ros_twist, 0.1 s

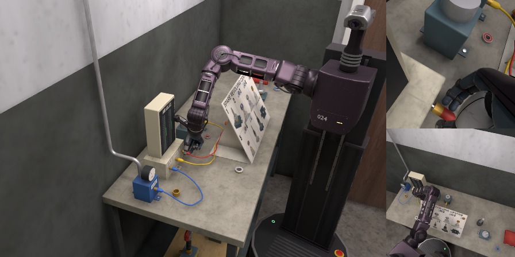R 366 -483 46, 48 -11 -87, -88 -15 -46, 19, tips 13 23 104, 20 55 105, 5 55 105, -9 33 55, -18 32 50. Base. Camera 1248 175 878, -68 -49 -54, -58 81 1

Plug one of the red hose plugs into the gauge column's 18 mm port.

twist: {linear: {x: 0.000, y: 0.000, z: 0.000}, angular: {x: 0.00, y: 0.00, z: 0.00}}
gripper: {position: 0.019}
thumb: {thumb_x: 0.000, thumb_y: 0.000, thumb_z: 0.000}
index: {index_x: 0.000, index_y: 0.000, index_z: 0.000}
middle: {middle_x: 0.000, middle_y: 0.000, middle_z: 0.000}
ring: {ring_x: 0.000, ring_y: 0.000, ring_z: 0.000}
little: {little_x: 0.000, little_y: 0.000, little_z: 0.000}
cmd_vel: {linear: {x: 0.000, y: 0.000}, angular: {z: 0.00}}
